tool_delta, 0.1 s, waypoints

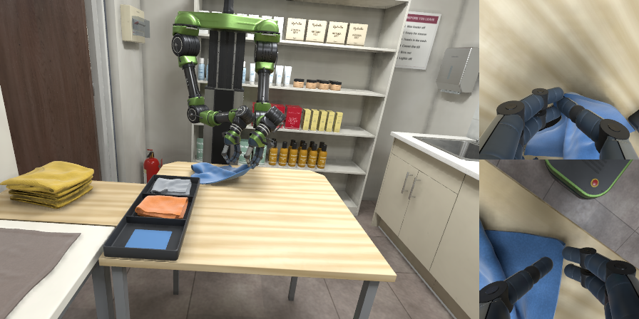R -7 491 1339, 0 100 0, 76 0 65, 11, tips 0 -16 144, 12 12 145, -12 13 145. L 85 445 1176, -16 98 -6, -72 -16 -67, 0, tips 0 6 145, 12 -3 147, -12 -4 146. Base. Camera 534, 3 34 94, 100 -8 0

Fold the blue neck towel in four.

R499504498500500500519t500491501i500510501m500511501 L490505461502501500500t500476486i500519489m500519490 B500500500
